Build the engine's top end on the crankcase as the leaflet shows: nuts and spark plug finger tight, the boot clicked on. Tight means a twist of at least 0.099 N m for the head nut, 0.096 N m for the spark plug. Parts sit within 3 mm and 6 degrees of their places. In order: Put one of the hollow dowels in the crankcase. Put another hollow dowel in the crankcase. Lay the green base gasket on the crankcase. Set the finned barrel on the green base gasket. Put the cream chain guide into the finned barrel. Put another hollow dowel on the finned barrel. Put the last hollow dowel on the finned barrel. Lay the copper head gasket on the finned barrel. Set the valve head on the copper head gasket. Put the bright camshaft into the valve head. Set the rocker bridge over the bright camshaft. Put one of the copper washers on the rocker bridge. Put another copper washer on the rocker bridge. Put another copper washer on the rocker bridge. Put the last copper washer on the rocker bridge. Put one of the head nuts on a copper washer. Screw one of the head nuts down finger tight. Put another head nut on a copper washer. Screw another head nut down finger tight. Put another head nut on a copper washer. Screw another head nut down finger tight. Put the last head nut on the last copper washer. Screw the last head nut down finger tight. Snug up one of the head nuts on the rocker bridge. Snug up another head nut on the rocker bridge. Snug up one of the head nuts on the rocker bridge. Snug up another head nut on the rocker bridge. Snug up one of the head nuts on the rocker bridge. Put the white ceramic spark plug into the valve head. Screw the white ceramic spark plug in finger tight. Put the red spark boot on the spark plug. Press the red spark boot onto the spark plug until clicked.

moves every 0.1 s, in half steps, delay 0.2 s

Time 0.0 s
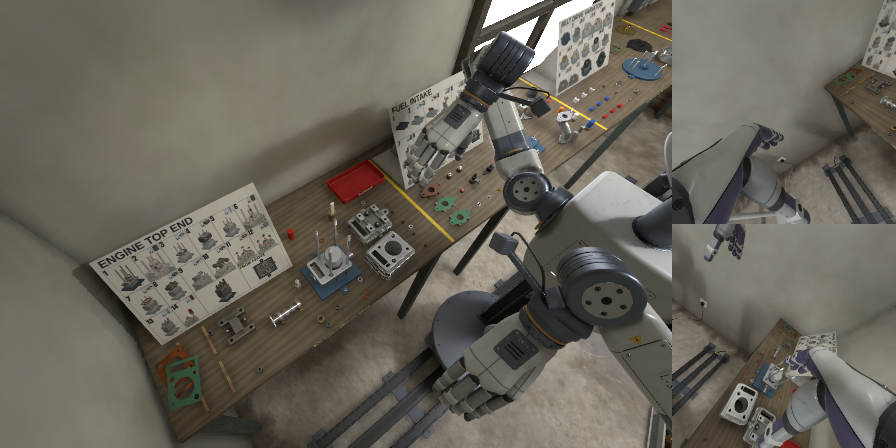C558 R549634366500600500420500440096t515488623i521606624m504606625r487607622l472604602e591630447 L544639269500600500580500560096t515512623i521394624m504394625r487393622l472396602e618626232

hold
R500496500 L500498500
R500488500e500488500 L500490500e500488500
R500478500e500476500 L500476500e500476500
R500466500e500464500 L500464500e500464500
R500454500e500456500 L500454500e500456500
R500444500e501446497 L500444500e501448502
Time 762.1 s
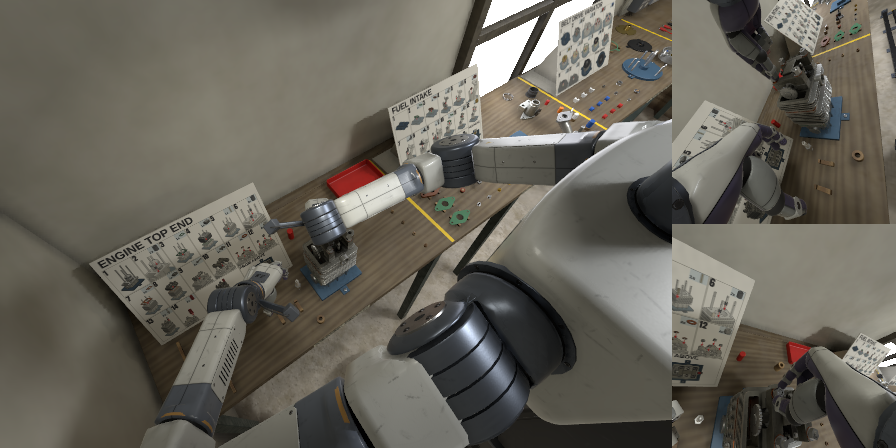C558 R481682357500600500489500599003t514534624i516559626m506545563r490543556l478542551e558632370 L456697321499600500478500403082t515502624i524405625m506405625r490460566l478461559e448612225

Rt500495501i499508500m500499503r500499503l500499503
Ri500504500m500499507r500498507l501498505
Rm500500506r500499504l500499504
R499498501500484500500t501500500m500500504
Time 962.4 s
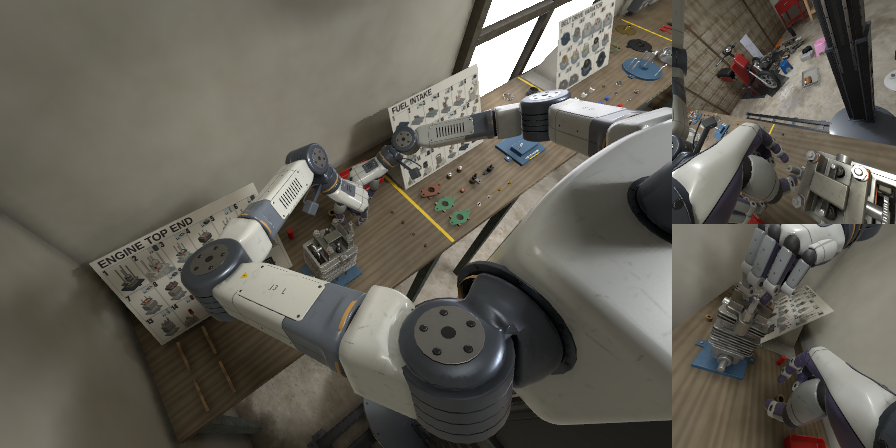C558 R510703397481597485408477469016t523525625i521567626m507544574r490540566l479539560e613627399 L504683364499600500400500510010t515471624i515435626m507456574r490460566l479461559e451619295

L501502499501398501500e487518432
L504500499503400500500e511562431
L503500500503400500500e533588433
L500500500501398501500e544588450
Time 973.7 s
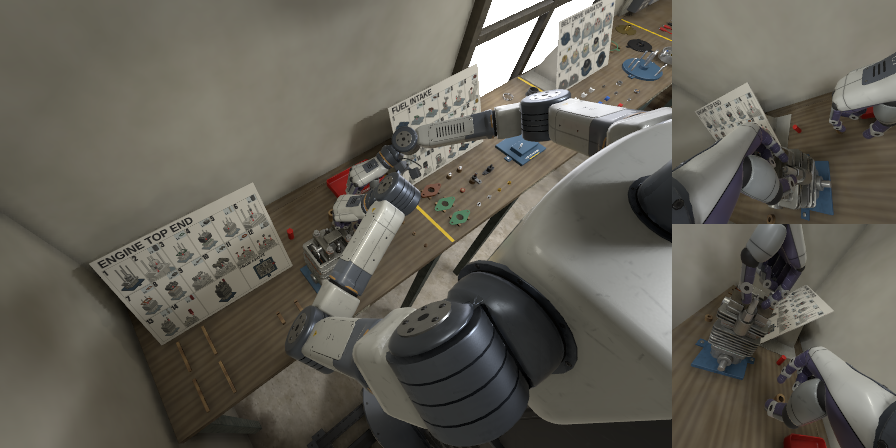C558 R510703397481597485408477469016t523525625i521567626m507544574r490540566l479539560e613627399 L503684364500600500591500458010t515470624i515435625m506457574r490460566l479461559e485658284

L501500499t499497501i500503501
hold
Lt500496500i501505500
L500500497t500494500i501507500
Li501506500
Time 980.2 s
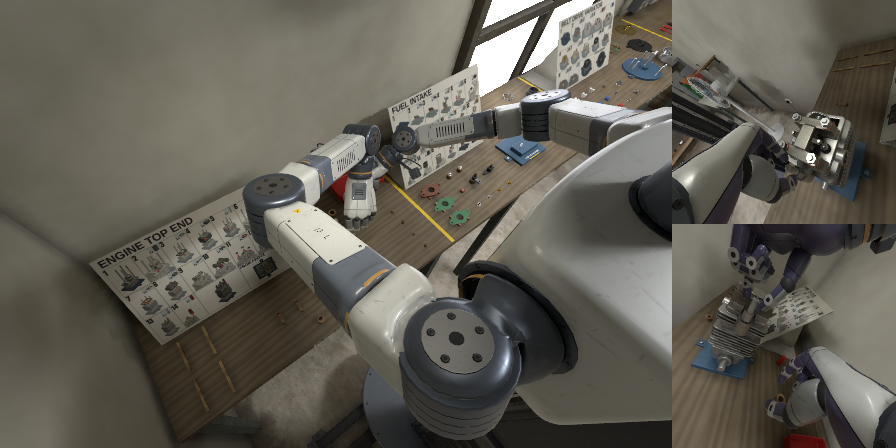C558 R510703397481597485408477469016t523525625i521567626m507544574r490540566l479539560e612627398 L504684363500600500500500600010t515471625i515435626m507457571r490460565l478460557e470611323

L500498500501424499500m500500502e468510467
L501500499501406499500e456514451
L499500499501398499500e449516441
L500500500500396500500e448518431
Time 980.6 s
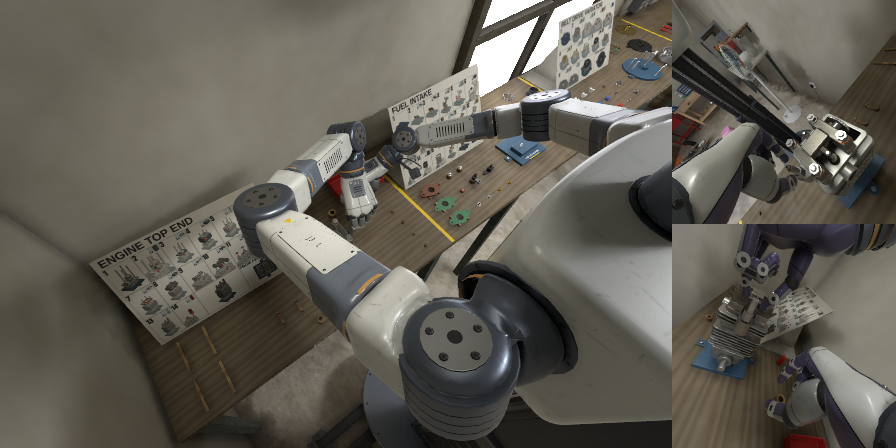C558 R510703397481597485408477469016t523525625i521567626m507544574r490540566l479539560e612627398 L504683364499600500470500595010t515471625i515435626m507457573r490460566l479461559e466613319

L500500500501394499500e447516424
L501500501501394499500e448514417
L499500501501394499500e451510414
L499500501501394499500e455506413
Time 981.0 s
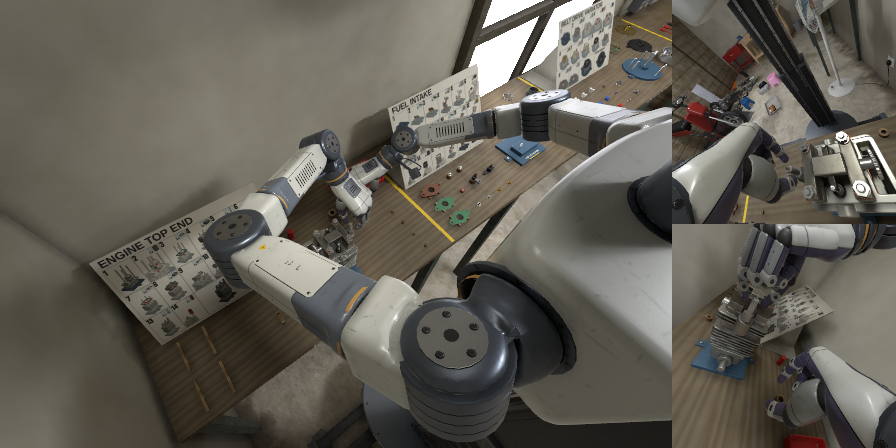C558 R510703397481597485408477469016t523525625i521567626m507544574r490540566l479539560e613627399 L504683364499600500413499549010t515471625i515435626m507457574r490460566l479461559e456616307

L499500501501394499500e461500416
L499500501501396499500e466494424
L499500501503398500500e473494434
L501502499503404500500e489520436
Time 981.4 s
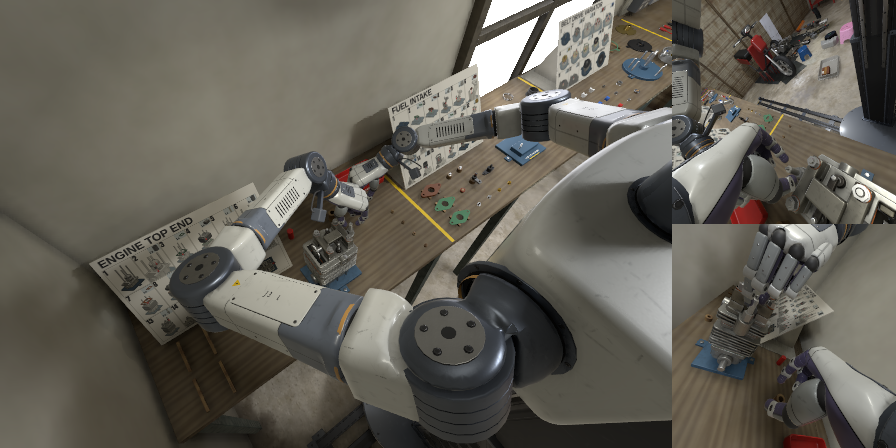C558 R510703397481597485408477469016t523525625i521567626m507544574r490540566l479539560e613627399 L504683364499600499402499481010t515471625i515435626m507457574r490460566l479461559e448617291

L504502499501404499500e510560432
L501502499501402499500e531590434
L500502500501396501500e541590450
L497500500501394501500e549582470
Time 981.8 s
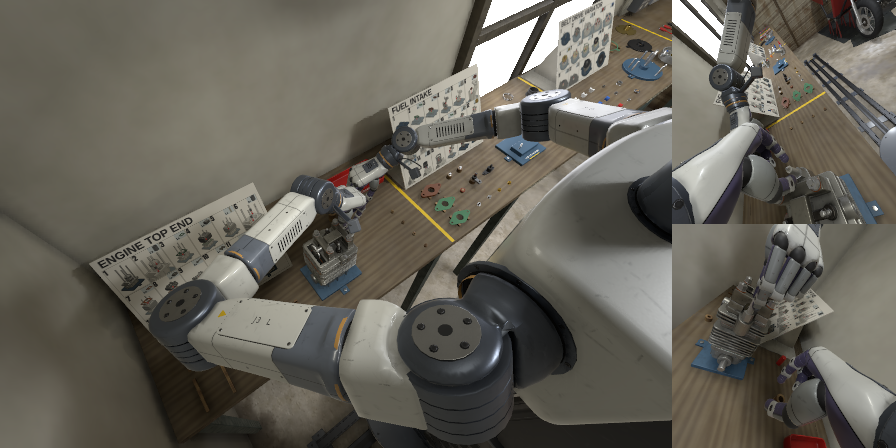C558 R510703397481597485408477469016t523525625i521567626m507544574r490540566l479539560e613627399 L503683364500600499427499431010t515471625i515436626m507457574r490460566l479461559e446621278

L499500501503394503500e555578491
L497502503501392501500e565578510
L499502501500392503500e573576527
L499502501500392503500e581570541
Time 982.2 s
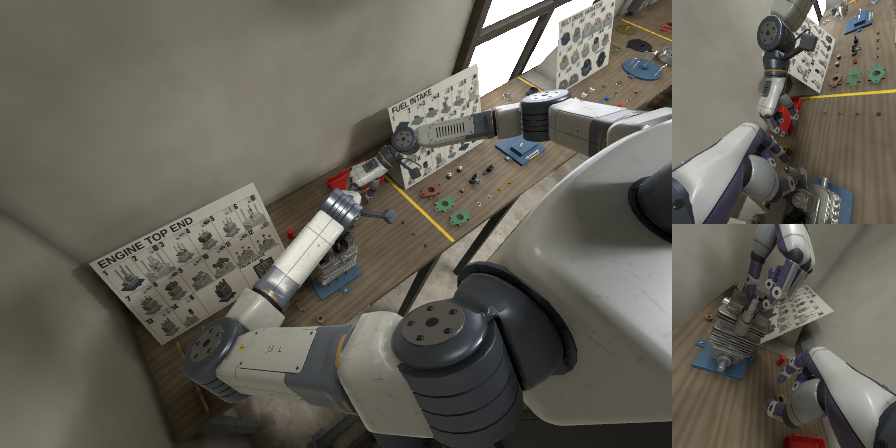C558 R510703397481597485408477469016t523525625i521567626m507544574r490540566l479539560e613627399 L503684364501600499494499400009t515470625i515436626m507457574r490460566l479461559e454637271

L501502499500394503500e589564550
L501502499500396503500e592556556
L501502499498412504500e582542551
L501502499497432503500e566528542
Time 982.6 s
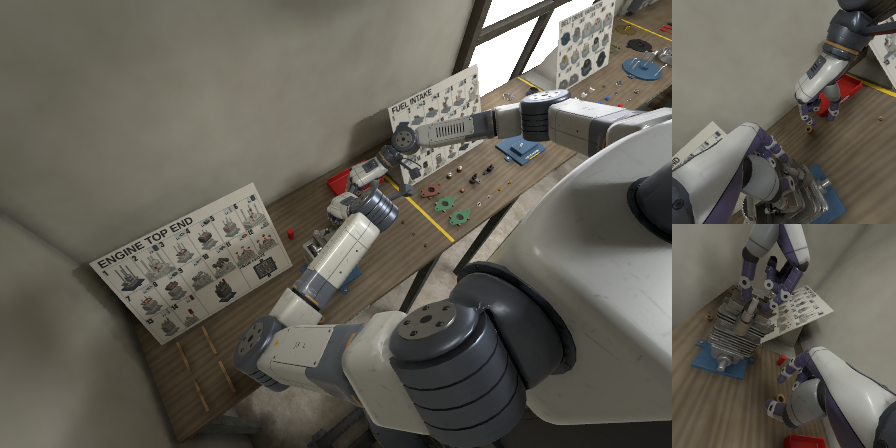C558 R510703397481597485408477469016t523525625i521567626m507544574r490540566l479539560e613627399 L503684364501600500553500415009t515470625i515436626m507457574r490460566l479461559e468650277

L501502499499460501500
L500502500499482501500
L500500500
hold
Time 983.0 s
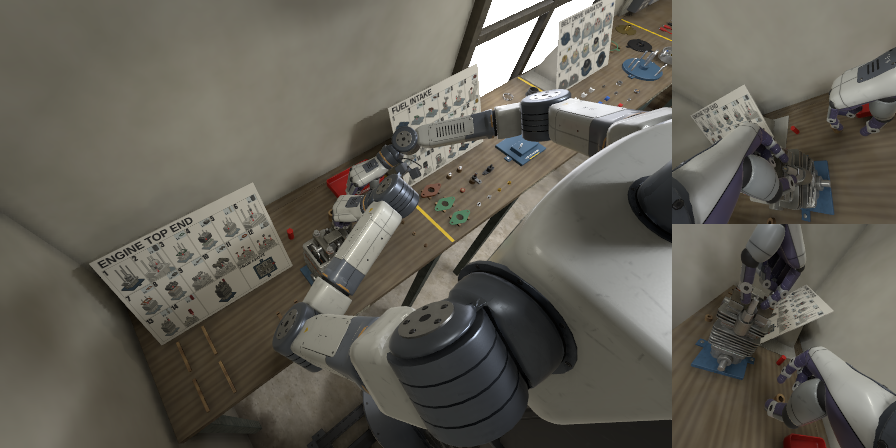C558 R510703397481597485408477469016t523525625i521567626m507544574r490540566l479539560e613627399 L503685364501600500590500456009t515470625i515436626m507457574r490460566l479461559e481656285

hold
Lt500494500i501506500
hold
L501500499t500494500i501506500
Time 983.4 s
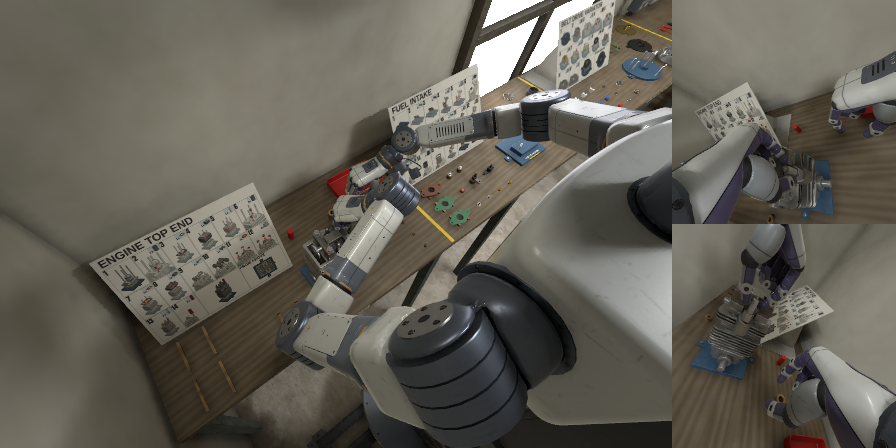C558 R510703397481597485408477469016t523525625i521567626m507544574r490540566l479539560e613627399 L503685364500600500591500458009t515470625i515436626m507457574r490460566l479461559e481656286

Lt500494500i501506500
Lt500500499i500506500
Lt500497499i500503499
Lt500492497i501506497m500500499r500500499l500500499
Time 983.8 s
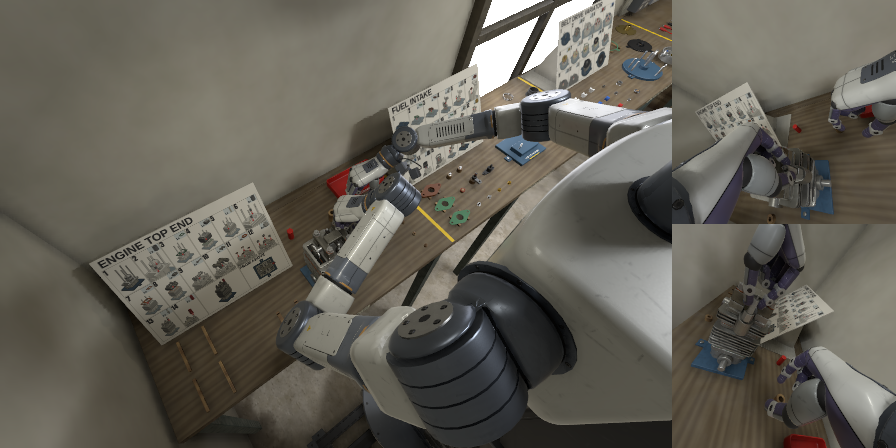C558 R510703397481597485408477469016t523525625i521567626m507544574r490540566l479539560e613627399 L503684364500600500591500458000t515465625i516442626m507457574r490460566l479461559e481656286

L500502500t501488497i502509496m500500497r500500497l500500497
Lt501489497
Lt501490497m500500497r500500497l501500497
Lm500500497r500500497l501500498
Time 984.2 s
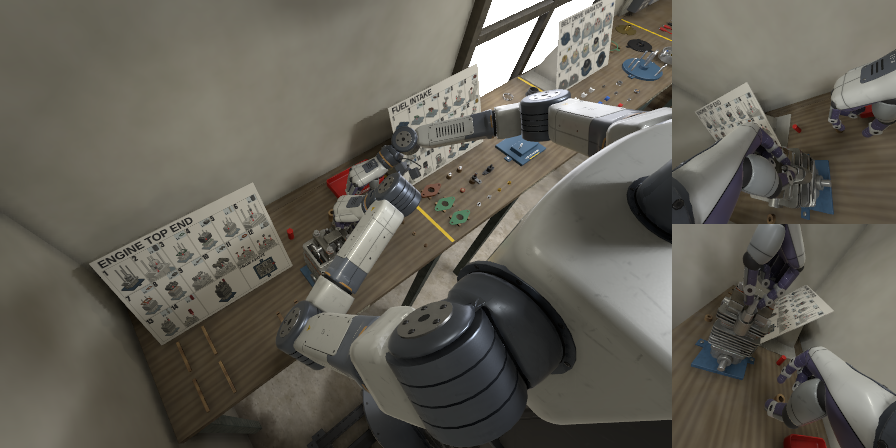C558 R510703397481597485408477469016t523525625i521567626m507544574r490540566l479539560e613627399 L503685364500600500591500458000t515464625i516444625m507457572r490460564l479461558e481656286

Lm500500497r500500497l500500498
L500500500m500500497r500500497l500500498
hold
Lm500500497r500499497l500499498
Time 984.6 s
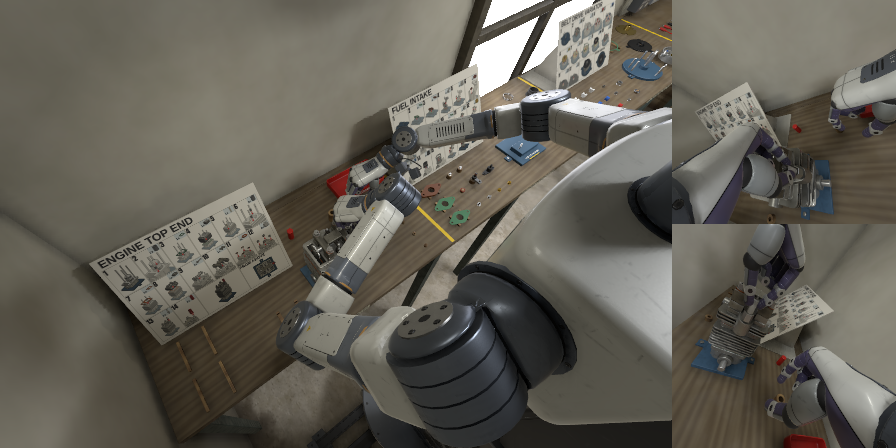C558 R510703397481597485408477469016t523525625i521567626m507544574r490540566l479539560e613627399 L503685364500600500591500458000t515464624i517443625m507456569r490460560l479461555e481656285

hold
Lm500500497l500499498
L500500500500502500500
L500500500500518500500m500499498r499499499l500499499
L499500501500540500500
L499498501500570500500
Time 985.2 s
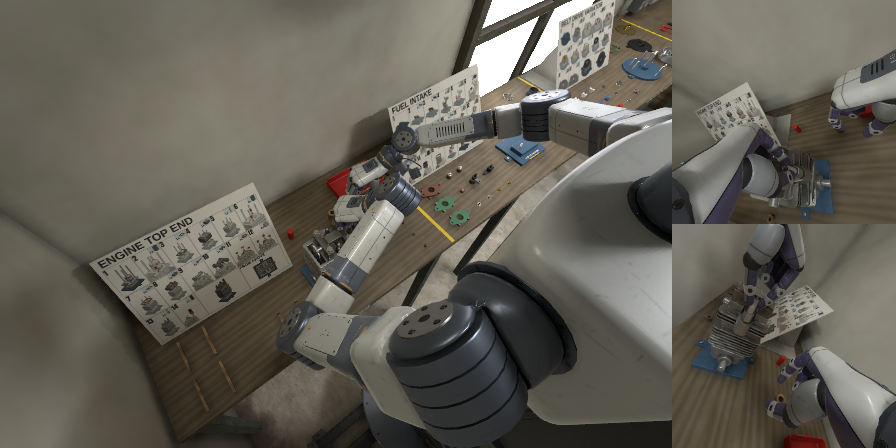C558 R510703397481597485408477469016t523525625i521567626m507544574r490540566l479539560e613627399 L503685364500600500591500458000t515464624i517443625m507456564r491459557l479460552e481656285

L499498501500592500500m500499499r500498499l500499500e413454450
L497500503500606500500e405440447
L497500503501610499500e406432451
L497500503500610497500e415428460
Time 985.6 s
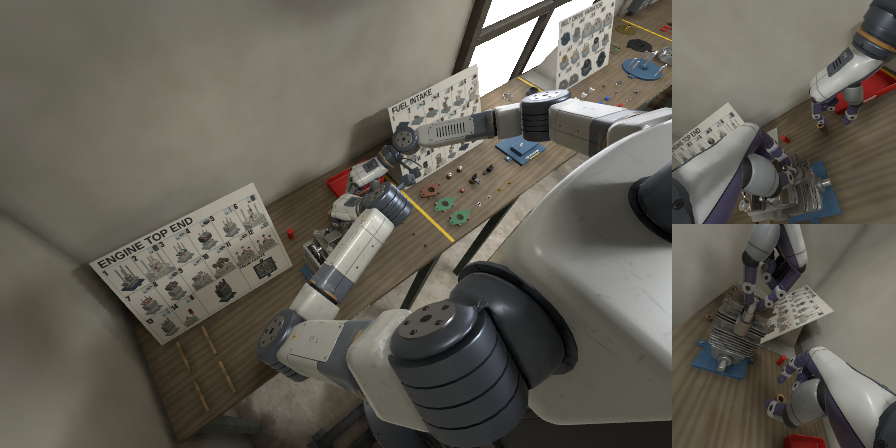C558 R510703397481597485408477469016t523525625i521567626m507544574r490540566l479539560e613627399 L503685364499600499567500426000t516464624i517444625m507455563r490458556l479459551e471652279

L498500504500610497500e424422476
L498500504500610497500
L498498504501608499500
L497498503501602499500e456420529
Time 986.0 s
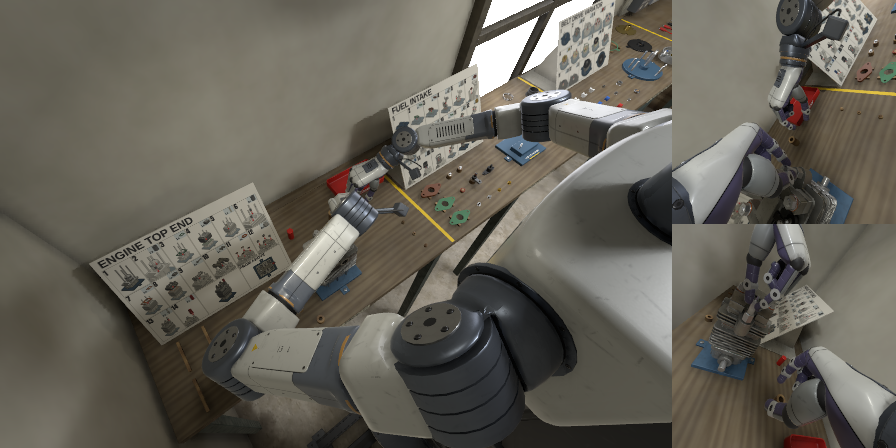C558 R510703397481597486408477468016t523525625i521567626m507544574r490540566l479539560e613627399 L504685364499600499501499400000t517464625i517445625m507455563r490457556l478458551e455639272

L497500503501596499500
L497500503500594497500
L498500504500596497500
L498500504500600497500t497491497
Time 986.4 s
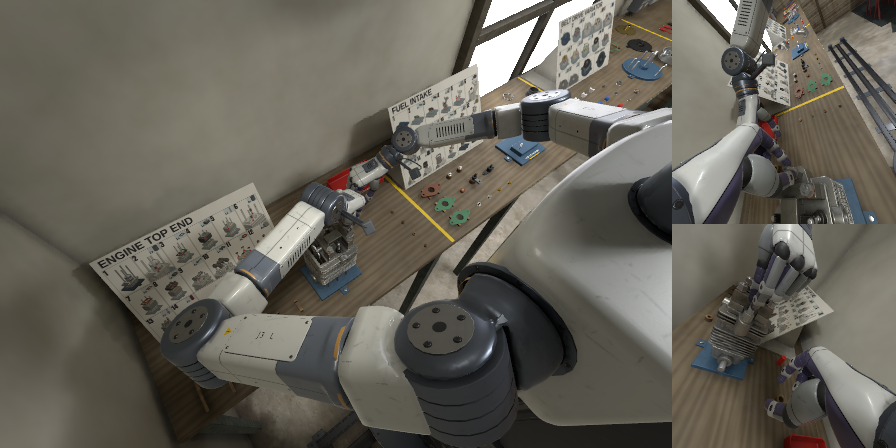C558 R510703397481597485408477468016t523525625i521567626m507544574r490540566l479539560e613627399 L504685364499600500438499421000t517464625i517445625m507455563r490457556l478458551e447624276

L500500503499606499500
L500500503500610500500
L501500504500612500500
L501500504499612499500
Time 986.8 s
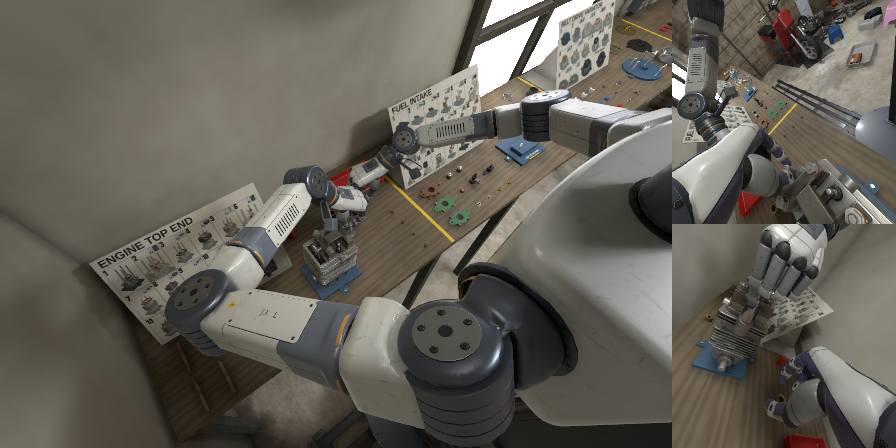C558 R510703397481597486408477468016t523525625i521567626m507544574r490540566l479539560e613627399 L503685364499600500404499474000t517462624i517445625m507455563r490457556l479458551e449621287

L501498501497614500500e552482597
L501498501497614500500e552468595
L503500503499614501500e553466587
L503500503500612500500e553472576
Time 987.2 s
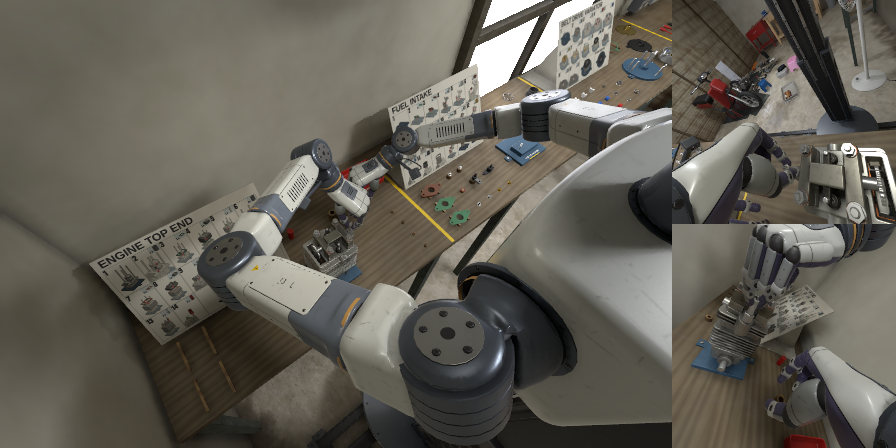C558 R510703397481597486408477468016t523525625i521567626m507544574r490540566l479539560e613627399 L503685364500600501410500544000t517462624i517445625m507455563r490457556l479458551e457620304

L503500500500612500500e552476563
L503500500499606501500e547478552
L503500503499588501500e536480540
L503500503499564501500
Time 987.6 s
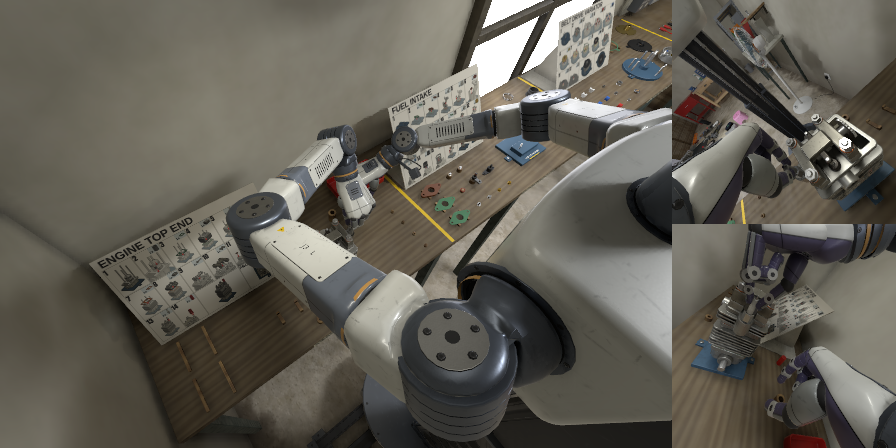C558 R510703397481597485408477469016t523525625i521567626m507544574r490540566l479539560e613627399 L503685364501600501454499589000t516462624i517445625m507455563r490457556l479458551e466615318

L503500500499536501500
L503500500
hold
hold
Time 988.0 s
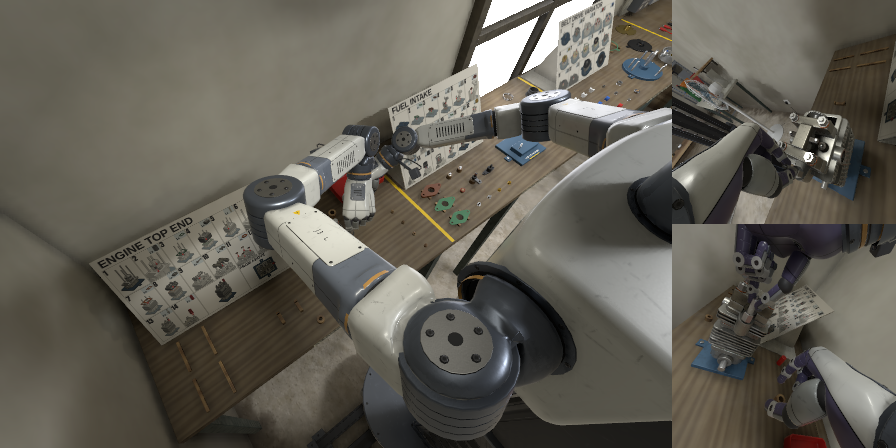C558 R510703397481597485408477469016t523525625i521567626m507544574r490540566l479539560e613627399 L503685364500600500505500600000t516462624i517444625m507455563r490457556l479458551e470612323

Lt499495499i501505499
Lt500499500i500501500
Lt500502500i500499500
L503500500t500504500i500497500
Lt499506500i499493500m500500501r500501501l500500501
Lt499506500i498492500m500501505r500502503l500502503
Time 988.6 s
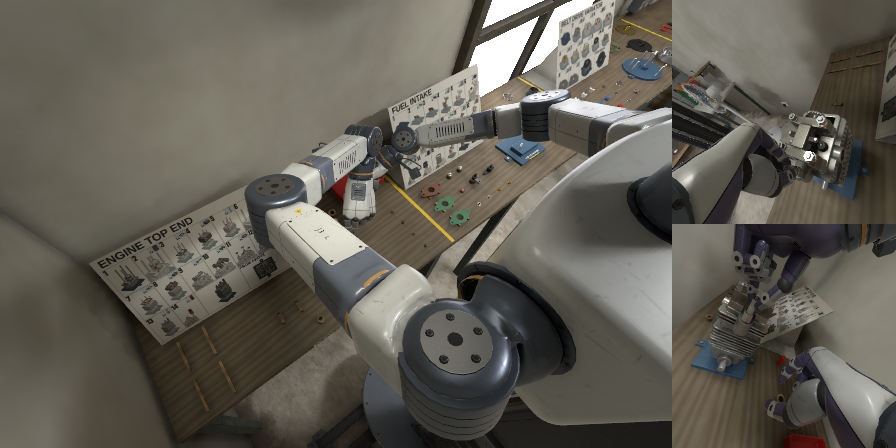C558 R510703397481597485408477469016t523525625i521567626m507544574r490540566l479539560e613627399 L503685364500600500508500600000t517463624i517443626m507455563r490457556l479458551e471612324

Li498495500m500502507r500503506l500501504
Li499498500m500501507r500502507l500501505
L499498501500498500500m499499504r500501506l500501505
L499496501500494500500m499499503r500500504
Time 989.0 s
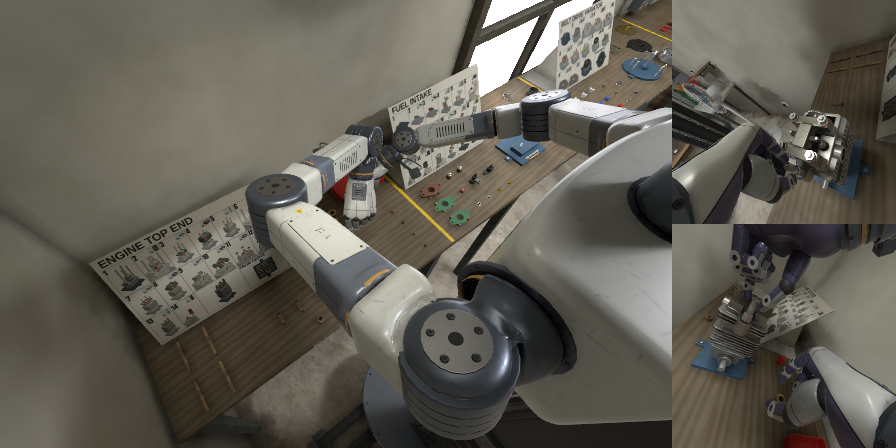C558 R510703397481597485408477469016t523525625i521567626m507544574r490540566l479539560e613627399 L504685364500600500508500600009t516470624i515436626m507456567r490459559l479459554e471612324

L500496500500484500500l500501502
L500494500500472500500m500500502
L500494500500462500500r500500501
L500492500500454500500
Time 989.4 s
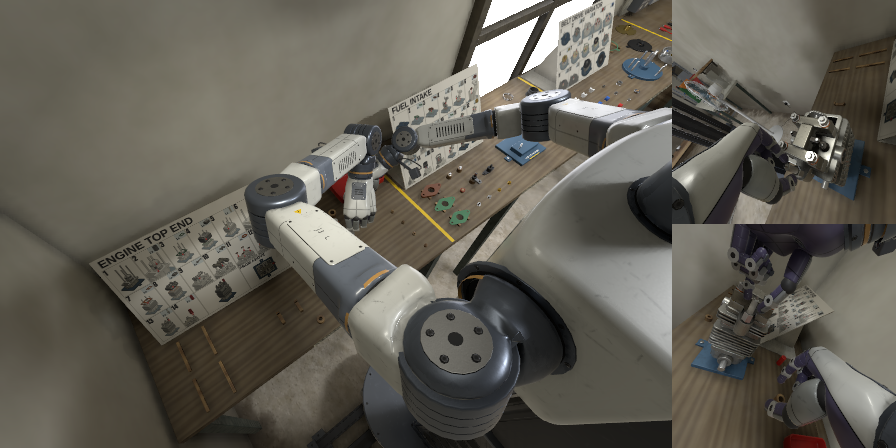C558 R510703397481597485408477469016t523525625i521567626m507544574r490540566l479539560e613627399 L504684364500600500504500600010t515470624i515435626m506456572r490460565l479460559e470612323

L500496500500446500500m500501501
L500498500501426499500e470512465
L500500500501408499500m500501501e457514452
L499500501500396500500e450516439
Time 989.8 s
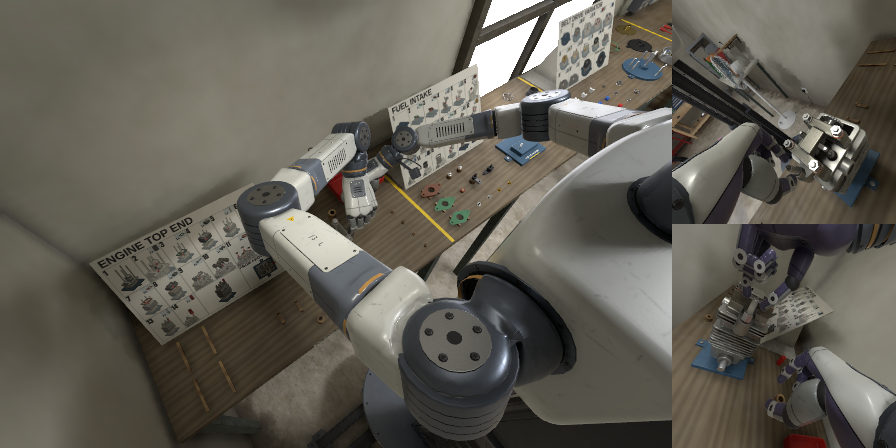C558 R510703397481597485408477469016t523525625i521567626m507544574r490540566l479539560e613627399 L504683364500600500480500598010t515470624i515435626m506456573r490460566l479461559e468614320

L500500500500394500500e448520431
L501500501501394499500e448516422
L500500503501394499500
L500500503501394499500
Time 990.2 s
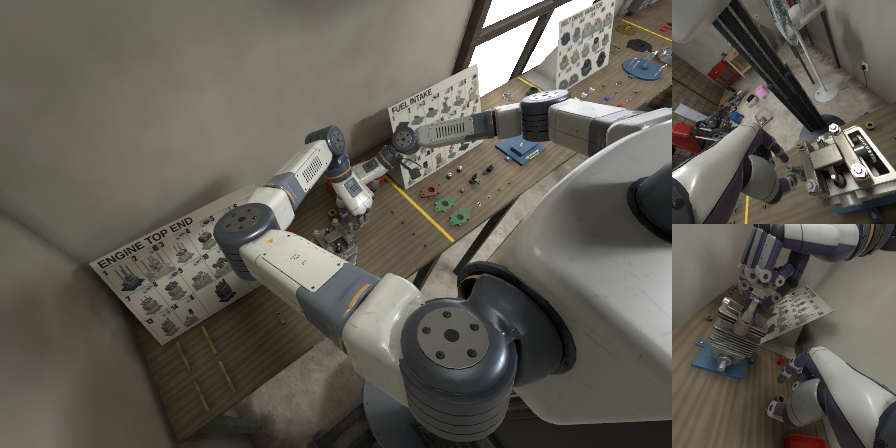C558 R510703397481597485408477469016t523525625i521567626m507544574r490540566l479539560e613627399 L504683364499600500422500563009t515470624i515435626m506457574r490460566l479461559e459617310

L499498501501396499500
L499500501501394499500e459500414
L499500501501394499500
L500502500501396501500
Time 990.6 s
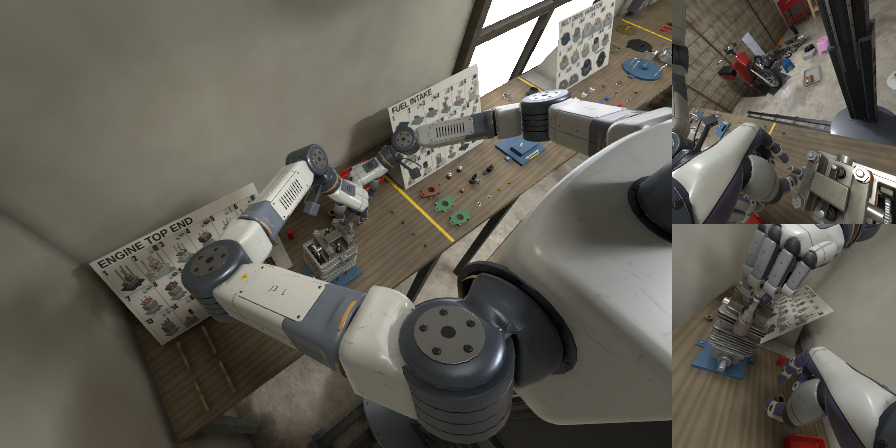C558 R510703397481597485408477469016t523525625i521567626m507544574r490540566l479539560e613627399 L504683365499600500400499508009t515470624i515435626m506457574r490460566l479461559e451619294

L501500499501398501500e490524432
L504500499503402500500e514566431
L503500500503400500500e534592434
L500500500501398501500e543588453
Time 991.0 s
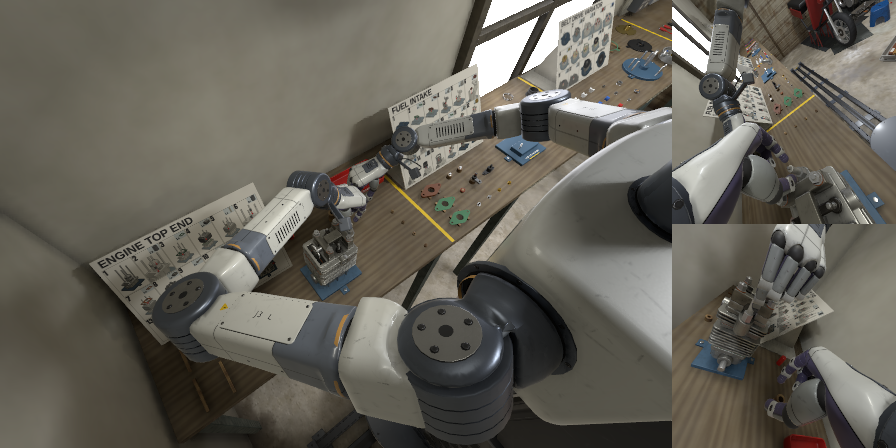C558 R510703397481597485408477469016t523525625i521567626m507544574r490540566l479539560e613627398 L503683365499600499418499442009t515470624i515435626m506457574r490460566l479461559e446619281

L499500501501394501500
L499500501501394501500
L499502501501394501500
L499502501501392501500
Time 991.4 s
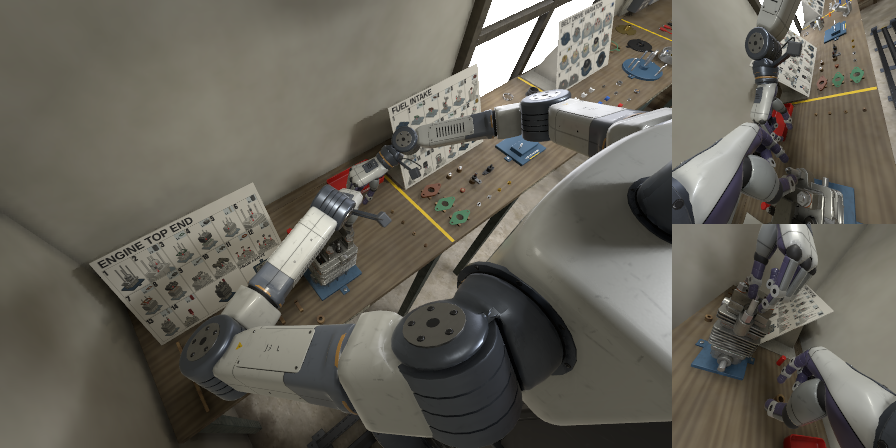C558 R510703397481597486408477469016t523525625i521567626m507544574r490540566l479539560e613627399 L503683364500600499479499402009t515470624i515435626m506457574r490460566l479461559e453635272

L500504500500392503500e584568541
L501502499500394503500e589558553
L501502499498398504500e589550559
L501502499498414504500e579538551
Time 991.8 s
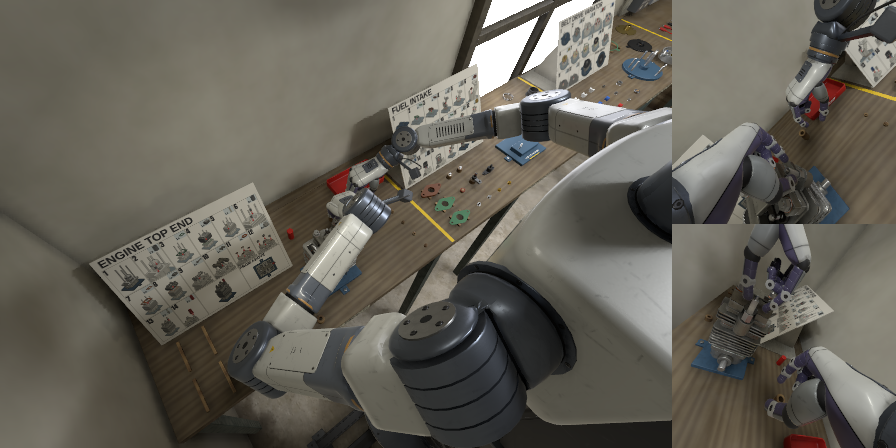C558 R510703397481597485408477469016t523525625i521567626m507544574r490540566l479539560e613627399 L503684365502600500539499408009t515470624i515435626m506457574r490460566l479461559e466649275

L501502499497434503500e564526541
L501502499499462501500e538512525
hold
hold
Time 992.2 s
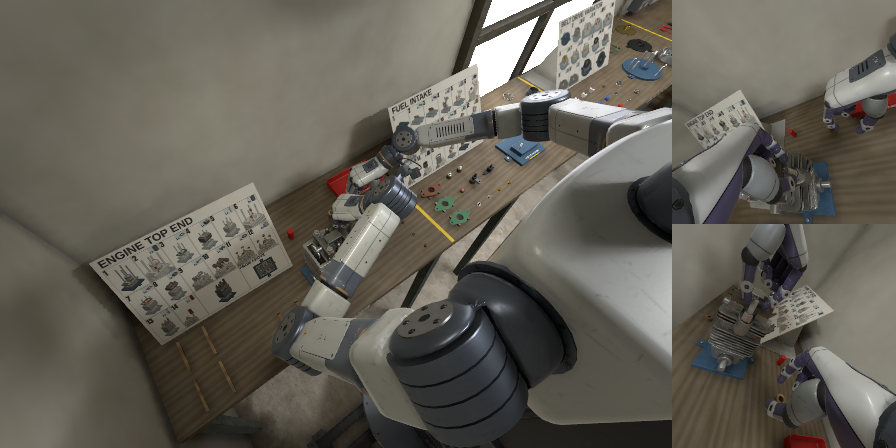C558 R510703397481597485408477469016t523525625i521567626m507544574r490540566l479539560e613627399 L503684364500600500588500452009t515470624i515435626m506457574r490460566l479461559e481656284

hold
hold
Lt500496500i501506500
L501500499
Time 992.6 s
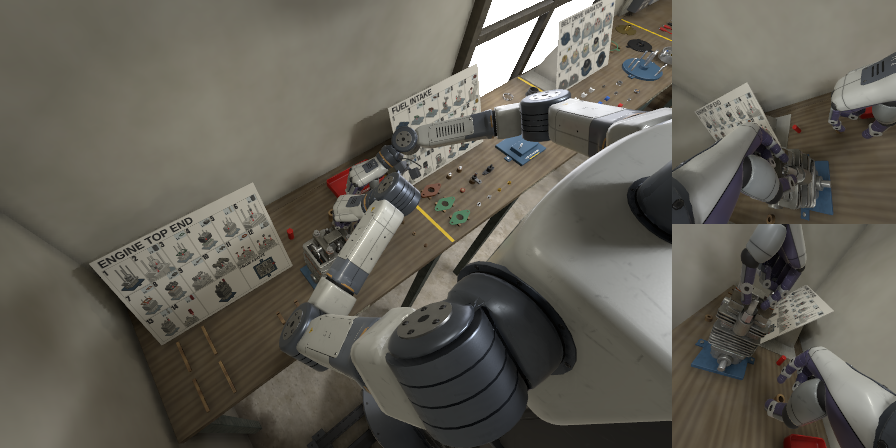C558 R510703397481597485408477469016t523525625i521567626m507544574r490540566l479539560e613627399 L503684364500600500591500458009t515470624i515435626m506457574r490460566l479461559e483657285

Lt500496500i501506500
Lt499496500i500506500
Lt499496500i500506500
Lt500496500
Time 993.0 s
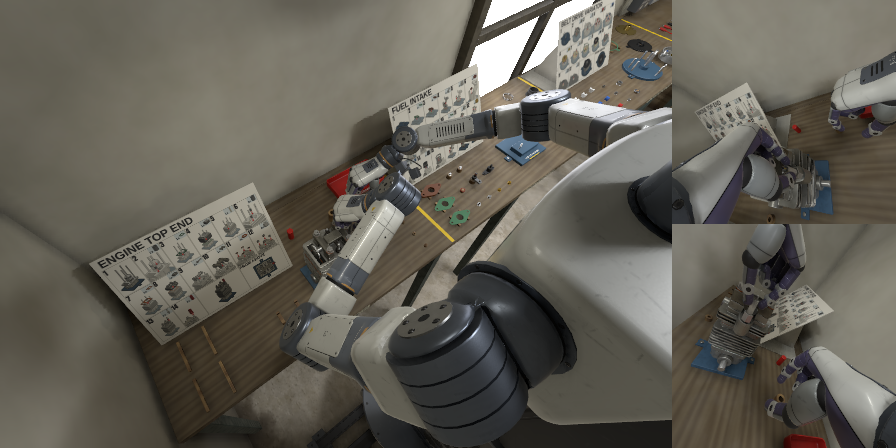C558 R510703397481597485408477469016t523525625i521567626m507544574r490540566l479539560e613627399 L503684364500600500591500458002t516466624i516442626m506457574r490460566l479461559e483657285

Lt500497499i501505498r500500499
L499502499t501493497i502509496m500500497r500500497l500500498
Ll501500497
Lt501491497i502510497m500500497r500500497
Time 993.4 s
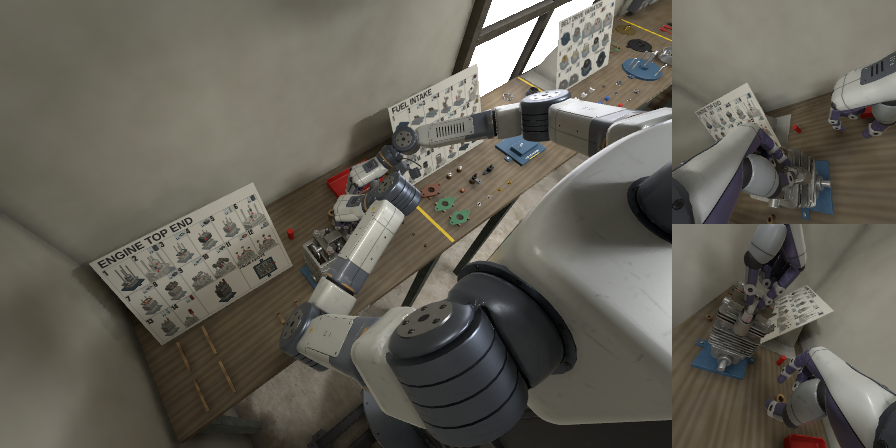C558 R510703397481597485408477469016t523525625i521567626m507544574r490540566l479539560e613627399 L503684364500600500591500458000t515465625i516444626m506457574r490460566l479461559e483657285

L501500499m500500497r500500497l501499498
Lm500500497l500500498
Lt500491498m500500497r500500497l500500498
Lt500491498i501510497m500500497l500500498
Lm500500497r500499497l500499498
